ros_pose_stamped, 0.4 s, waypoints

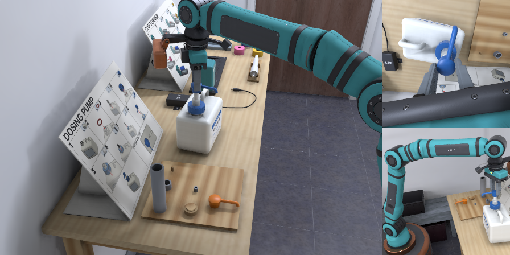R 792 -194 234, 1 0 -100, -57 82 0, 32. Camera 297 756 815, 39 -72 -57, -88 -47 -1
pose: {position: {x: 0.7916, y: -0.1936, z: 0.2343}, orientation: {x: -0.297, y: 0.955, z: 0.000, w: 0.004}}
gripper: {position: 0.0320}

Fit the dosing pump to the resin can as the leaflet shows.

pose: {position: {x: 0.7916, y: -0.1935, z: 0.2283}, orientation: {x: -0.301, y: 0.954, z: 0.001, w: 0.003}}
gripper: {position: 0.0220}
